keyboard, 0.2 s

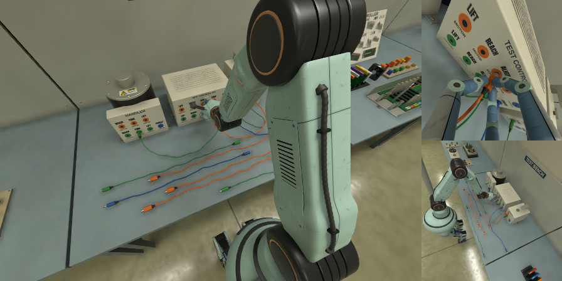R -22 544 570, -31 54 78, 71 -42 57, 12, tips 0 -16 146, 8 4 144, -13 9 146. Base. Head -22 55. Camera 669, 0 82 57, 100 0 0

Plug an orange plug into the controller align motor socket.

> a1 w2 x11
